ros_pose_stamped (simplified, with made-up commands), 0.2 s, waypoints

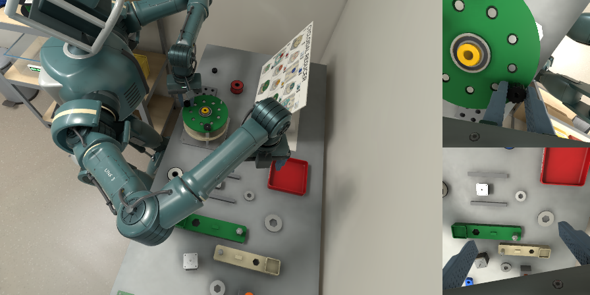R 464 -322 263, -1 0 -100, 100 -2 -1, 110. L 283 12 130, 0 0 -100, -100 -1 0, 24. Base. Camera 330 -622 883, 7 50 -86, 100 -8 3
right_pose: {position: {x: 0.4637, y: -0.3218, z: 0.2630}, orientation: {x: -0.716, y: -0.699, z: 0.004, w: 0.001}}
right_gripper: {position: 0.1100}
left_pose: {position: {x: 0.2832, y: 0.0123, z: 0.1299}, orientation: {x: -0.712, y: 0.702, z: -0.002, w: 0.001}}
left_gripper: {position: 0.0239}
base: {forward: 0.0000, left: 0.0000, turn_left: 0.000}

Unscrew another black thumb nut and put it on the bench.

right_pose: {position: {x: 0.4636, y: -0.3217, z: 0.2634}, orientation: {x: -0.711, y: -0.703, z: 0.003, w: -0.001}}
left_pose: {position: {x: 0.2834, y: 0.0115, z: 0.1299}, orientation: {x: -0.808, y: 0.589, z: -0.002, w: 0.001}}
left_gripper: {position: 0.0189}
base: {forward: 0.0002, left: 0.0005, turn_left: 0.000}
